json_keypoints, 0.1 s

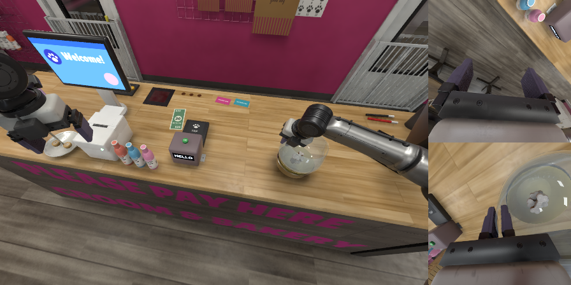R 523 -420 149, 33 -3 -94, -68 -70 -21, 10. L 581 231 356, 0 0 -100, 0 -100 0, 94. Camera 230 -24 678, 56 -19 -80, -32 -95 0
{"right": {"points": [483.7, -416.0, 261.9, 533.3, -409.5, 151.8, 512.8, -430.4, 145.5]}, "left": {"points": [580.7, 230.5, 476.4, 580.6, 173.5, 356.4, 580.6, 287.5, 356.4]}}

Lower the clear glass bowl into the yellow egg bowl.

{"right": {"points": [484.3, -415.8, 263.4, 529.9, -413.4, 151.9, 516.0, -427.5, 147.8]}, "left": {"points": [581.0, 230.2, 476.7, 581.1, 173.2, 356.7, 580.8, 287.2, 356.7]}}
